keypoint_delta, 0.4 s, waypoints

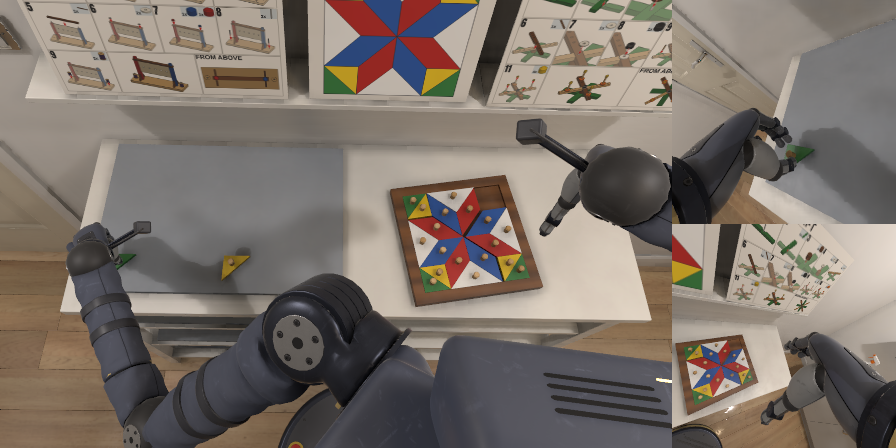R 337 592 312, 0 100 0, 65 0 76, 96, tips 15 -12 123, 21 106 124, 4 106 125, -13 107 122, -28 104 102. L -449 991 377, 1 100 0, 62 0 -78, 22, tips 15 -28 125, 24 -65 126, 7 -66 126, -10 -40 66, -21 -39 59. Base. Camera 1057, 2 91 41, 100 -3 0

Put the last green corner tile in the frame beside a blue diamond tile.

R501500500 L492504498499501500499501499t500500500i500500500m500500500r500500500l500500500 B500500500
